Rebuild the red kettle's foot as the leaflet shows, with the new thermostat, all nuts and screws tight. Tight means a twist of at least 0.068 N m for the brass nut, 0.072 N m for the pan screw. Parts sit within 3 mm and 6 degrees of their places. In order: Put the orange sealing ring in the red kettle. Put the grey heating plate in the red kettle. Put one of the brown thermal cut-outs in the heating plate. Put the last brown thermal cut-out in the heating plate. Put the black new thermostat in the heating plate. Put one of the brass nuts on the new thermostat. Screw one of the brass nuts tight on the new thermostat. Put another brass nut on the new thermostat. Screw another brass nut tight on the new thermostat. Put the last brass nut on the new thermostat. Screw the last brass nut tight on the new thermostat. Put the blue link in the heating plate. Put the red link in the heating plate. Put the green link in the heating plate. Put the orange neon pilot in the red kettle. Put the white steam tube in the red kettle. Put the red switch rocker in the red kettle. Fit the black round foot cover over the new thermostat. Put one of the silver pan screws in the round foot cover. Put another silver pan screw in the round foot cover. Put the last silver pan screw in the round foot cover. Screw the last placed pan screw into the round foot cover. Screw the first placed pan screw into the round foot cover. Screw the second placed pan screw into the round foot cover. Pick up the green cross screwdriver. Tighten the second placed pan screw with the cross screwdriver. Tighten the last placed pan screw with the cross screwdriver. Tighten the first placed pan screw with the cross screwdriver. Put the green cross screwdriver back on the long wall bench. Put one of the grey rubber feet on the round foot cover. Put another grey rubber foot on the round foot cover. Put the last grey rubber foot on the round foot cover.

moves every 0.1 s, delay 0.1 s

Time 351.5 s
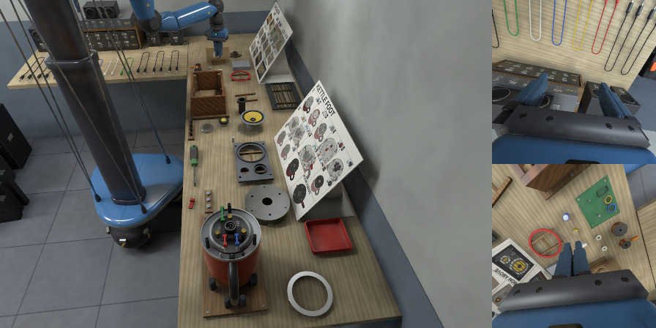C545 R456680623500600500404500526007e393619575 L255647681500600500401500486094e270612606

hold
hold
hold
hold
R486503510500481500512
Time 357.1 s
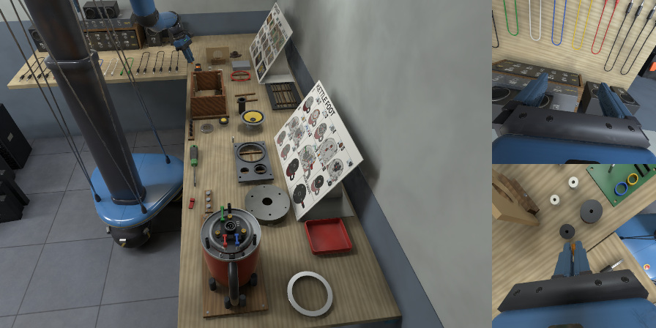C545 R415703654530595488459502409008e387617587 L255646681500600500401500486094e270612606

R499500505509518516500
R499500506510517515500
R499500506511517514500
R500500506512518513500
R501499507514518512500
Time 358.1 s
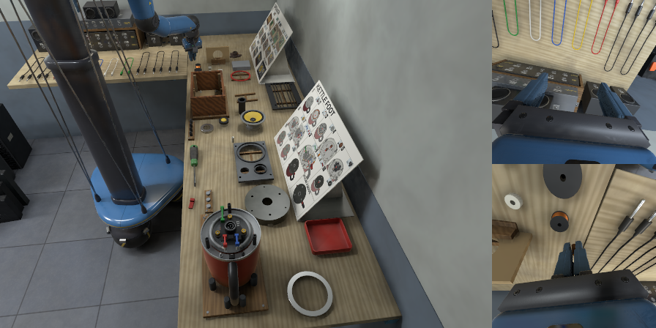C545 R415702661485593532410501457008e389619577 L255646681500600500401500486094e270612606

R503498508518517506500
R503500506517517506500
R503503505512513504500
R503507504508508502500
R502512501
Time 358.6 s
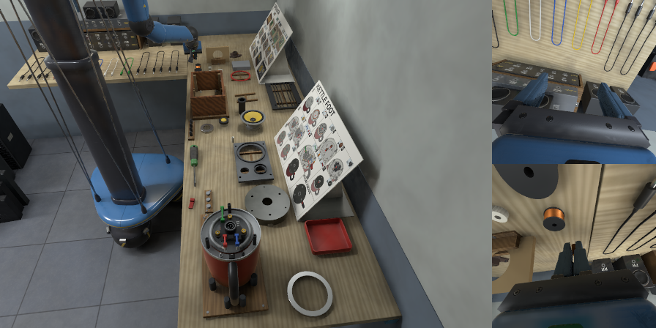C545 R417703665490579561401500484008e385619570 L255646681500600500401500486094e270612606

R500514500501501500500
R500509500
hold
hold
hold
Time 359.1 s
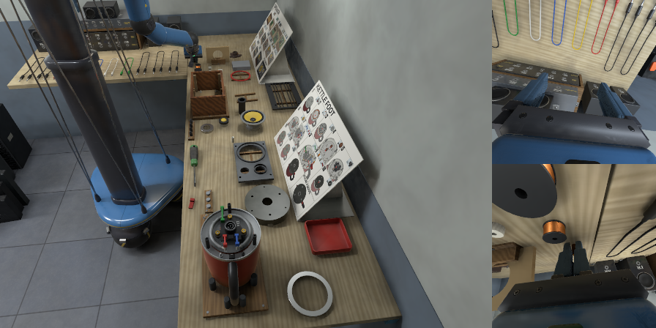C545 R417707666491578562401500486008e386619571 L255646681500600500401500486094e270612606

hold
hold
R500501500
R500502500
R500503500
R499503500
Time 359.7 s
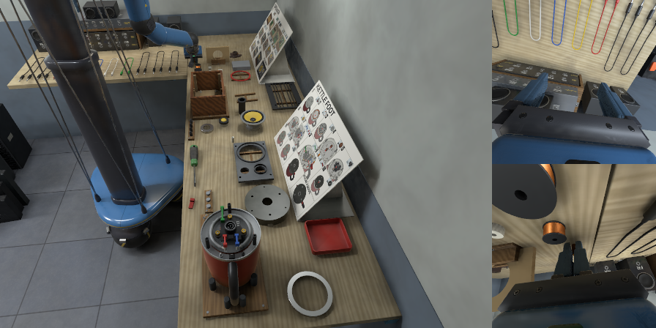C545 R417708665491578562401500486008e386619572 L255646681500600500401500486094e270612606

hold
hold
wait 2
R500501500500500500514
R500501500500500500511
hold
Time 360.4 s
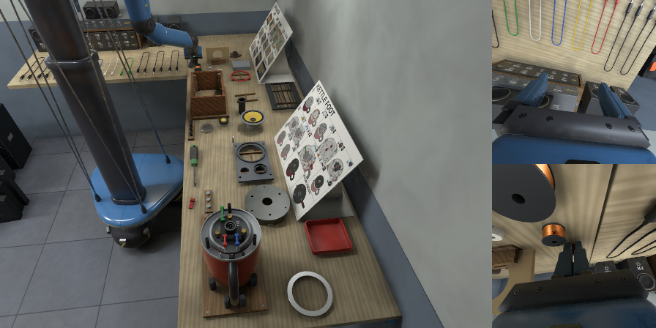C545 R417708666492577563401500486008e386619572 L255646681500600500401500486094e270612606

hold
hold
hold
R501496499
R501489496
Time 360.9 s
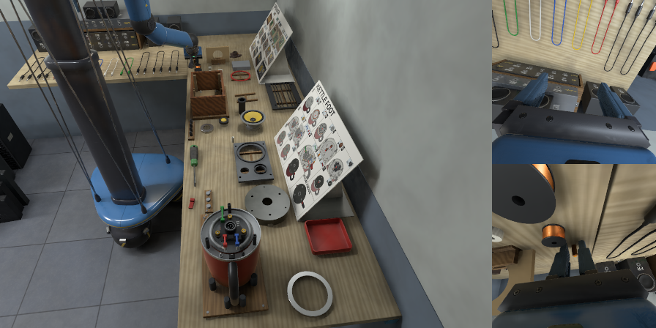C545 R417708665491578562401500486019e386619572 L255646681500600500401500486094e270612606

R500485494
R501485495499500500503
R500489498493501500500
R500494503484502499500
R500497506479503498500
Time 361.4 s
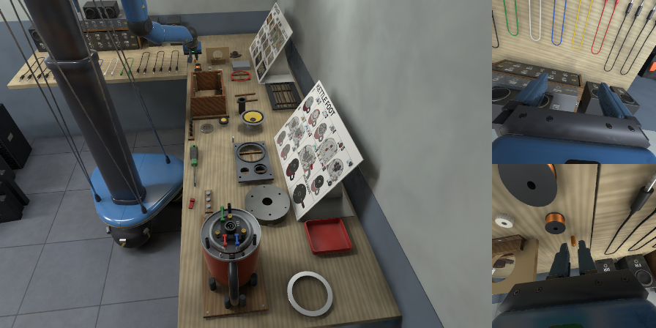C545 R417702663492582556401499487019e384619568 L255646681500600500401500486094e270612606

R500499508477504498500
R499499508476504498500
R499498508476503498500
R499498506478503498500
R499499505481503498500
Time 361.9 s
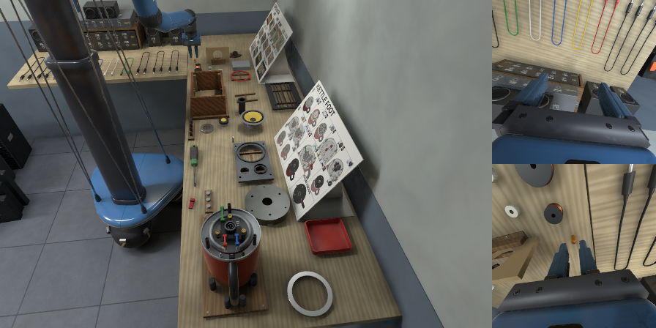C545 R417701668498599516400499494022e391618585 L255646681500600500401500486094e270612606

R499499504487502499500
R500499502494500500500
hold
hold
hold
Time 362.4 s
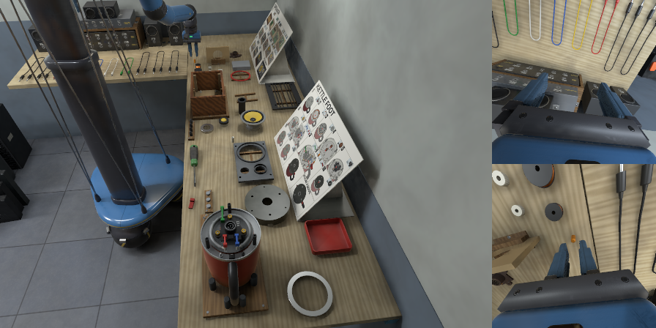C545 R417701669500600500400500496022e394614598 L255646681500600500401500486094e270612606

hold
R500505500
R501511500
R501514500
R500513500
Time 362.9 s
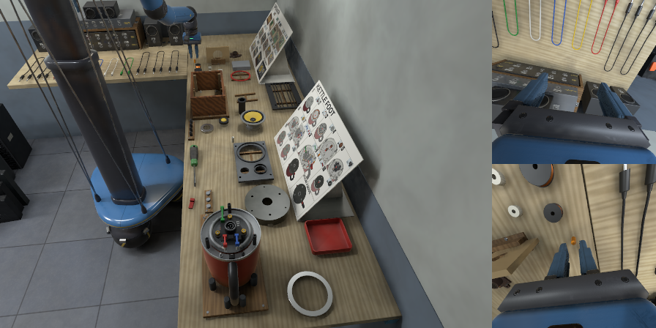C545 R417704669500600500400500496022e394614599 L255646681500600500401500486094e270612606

R500508500
hold
hold
R500499500500501500477
hold
hold
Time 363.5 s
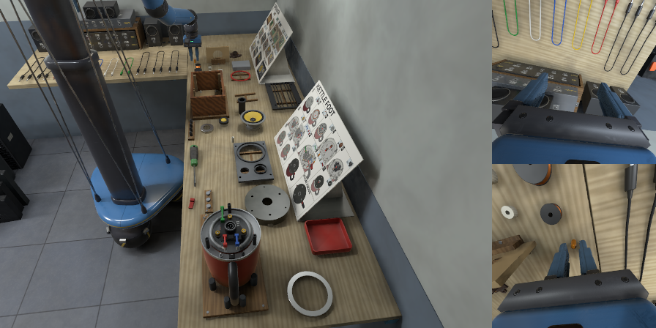C545 R417707669500600500400500497022e395613601 L255646681500600500401500486094e270612606

hold
hold
hold
R500503498
hold
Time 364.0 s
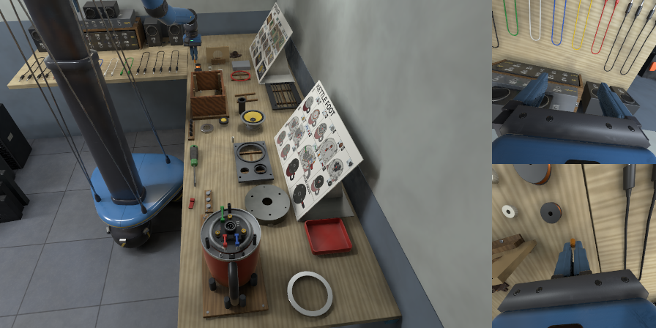C545 R417706669500600500400500497008e395613601 L255646681500600500401500486094e270612606

hold
R503483496500501500500
R507463492500503500500
R512453488500505500500
R517453483500507500500
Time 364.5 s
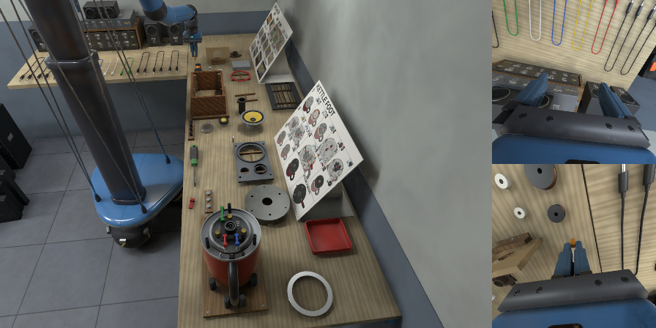C545 R419699668500600500400500499008e394615595 L255646681500600500401500486094e270612606

R524460477499510500500
R530470472499513500500
R535479468499515500500
R538485465499517500500
R539487464500517500500
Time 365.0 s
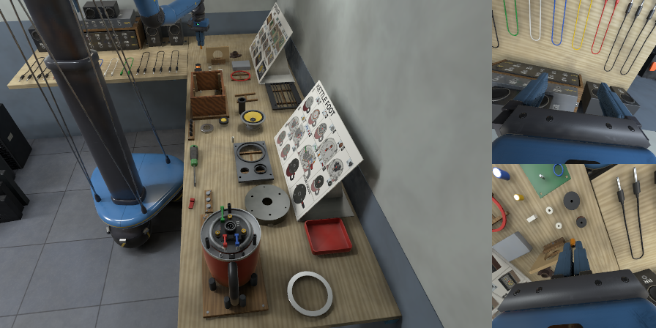C545 R432679654500600500402500520008e393618584 L255646681500600500401500486094e270612606

R539487463500517500500
R540486462499517500500
R540486463499517499500
R540487463499517499500
R539487463499517500500
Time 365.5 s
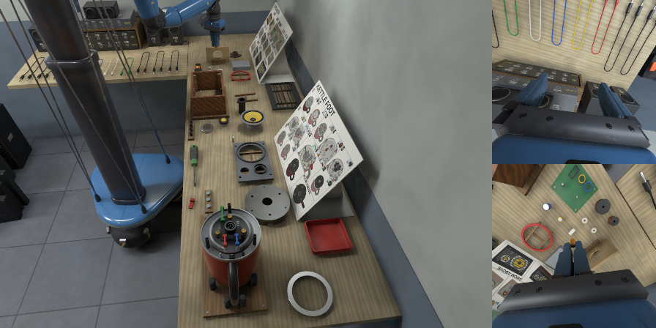C545 R454672634500600501413499550008e396618579 L255646681500600500401500486094e270612606

R540487463499518500500
R540486463499518499500
R540486463499517499500
R539486463500517500500
R539487463500517500500
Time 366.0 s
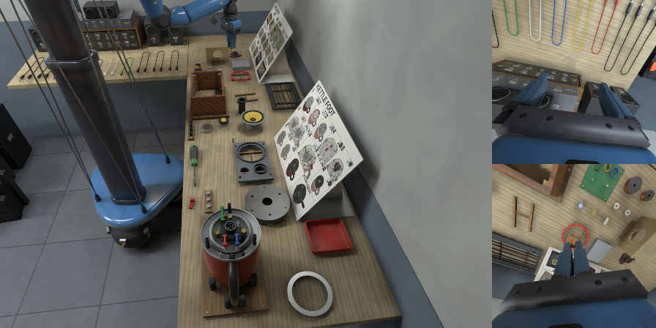C545 R475665614500600500434500576008e404617579 L255646681500600500401500486094e270612606

R539487463499517500500
R539486463499517500500
R539486464499517500500
R539486464500517499500
R539486464500517499500
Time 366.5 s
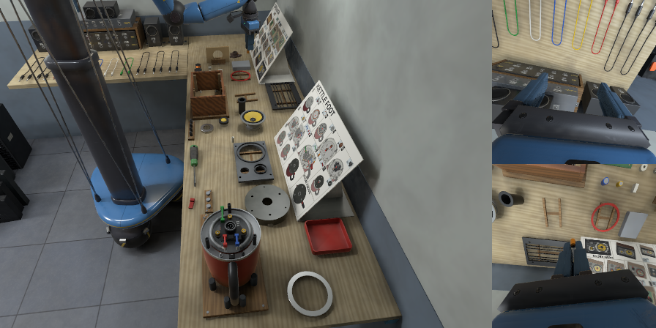C545 R497657593499600500463500593008e420612577 L255646681500600500401500486094e270612606

R539487463500517500500
R539487463499516500500
R538486464499516499500
R535487467500516499500
R522491479500510500500
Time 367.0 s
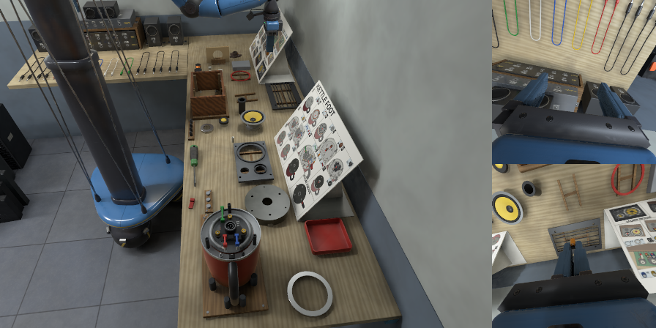C545 R519650573500600500494500600008e439601571 L255646681500600500401500486094e270612606

hold
hold
hold
hold
hold
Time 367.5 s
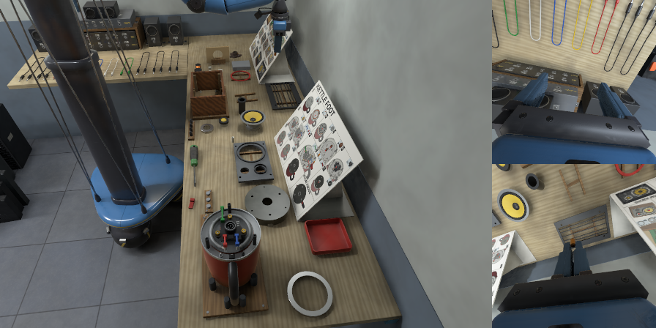C545 R524648568500600500503500600008e445597568 L255646681500600500401500486094e270612606

B499499498
B495497493
B489494486
B483491478
B478488470
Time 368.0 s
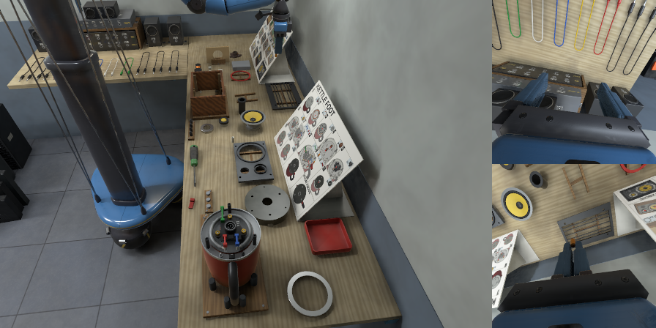C545 R525648562500600500505500600008e446597563 L259647681500600500401500488094e272612605

B473486463
B468484457
B464481452
B461480448
B459479443
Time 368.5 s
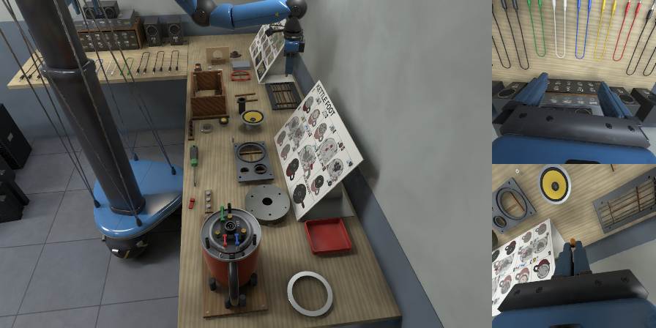C545 R533648516500600500520500598008e455597530 L287646673500600500400500503094e289612597

B456478440
B454477439
B453477438
B454477437
B455478438
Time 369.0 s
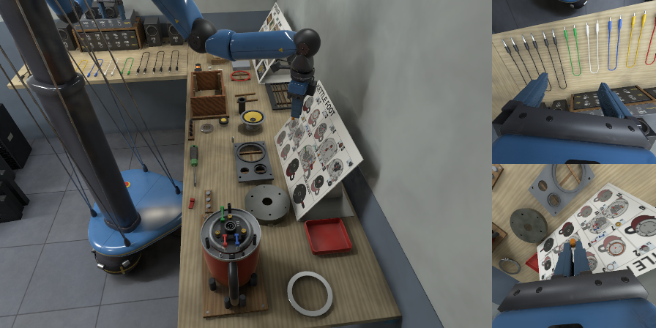C545 R530648445499600500542500591008e457597476 L327646654500600500403500526094e311612580

B456478440
B458479444
B462481448
B465482452
B470484458
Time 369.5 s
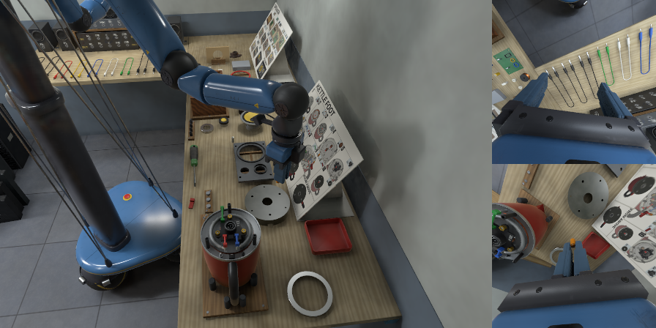C545 R512648378500600501561500579008e447597425 L361646627500600500412500547094e328612559

B474486464
R500499502 B479489471
R500499502499500500500 B484491478
B490494486
B496497494
